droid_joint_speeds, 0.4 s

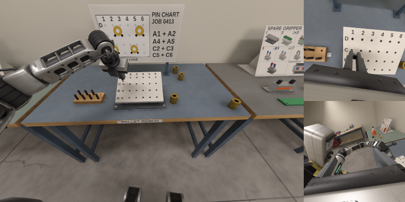R joints 86 34 -29 82 -38 88 -22, 379 -107 520, -31 94 -16, 95 28 -15, 110. L joints 77 43 -67 97 -122 86 47, 572 214 159, 51 3 -86, -1 -100 -4, 11. Torso joints 378. Base. Head 6 44. Camera 122 9 435, 71 7 -70, 10 -99 0

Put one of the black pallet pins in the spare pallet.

[0.01, 0.00, 0.00, -0.01, 0.00, 0.00, 0.00, 0.00, 0.12, -0.58, -0.22, -0.11, -0.36, 0.02, 0.41, 1.00, -0.003, 0.000, 0.000, 0.000, 0.00, 0.00]
